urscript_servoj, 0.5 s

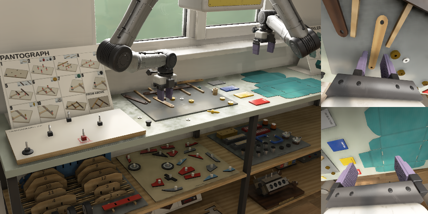R joints -36 17 35 133 34 -106 -12, 165 -447 189, 0 0 -100, 0 -100 0, 94. L joints -6 40 -63 120 11 -82 -106, 147 159 41, 0 0 -100, 11 -99 0, 35. Torso joints 499. Base. Camera -1130 929 600, 80 -47 -38, -50 -87 2
servoj([-0.6201, 0.3030, 0.6124, 2.3170, 0.5889, -1.8582, -0.2119]) # right
rq_move(0) # right
servoj([-0.1065, 0.6916, -1.1075, 2.1007, 0.1898, -1.4249, -1.8456]) # left
rq_move(161) # left
set_torso([0.499])
set_base([0.000, 0.000, 0.0000])

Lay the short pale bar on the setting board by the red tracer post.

servoj([-0.6203, 0.3028, 0.6121, 2.3161, 0.5885, -1.8573, -0.2125]) # right
servoj([-0.1113, 0.6723, -1.1084, 2.0322, 0.1799, -1.3724, -1.8576]) # left
set_base([0.000, 0.000, 0.0002])
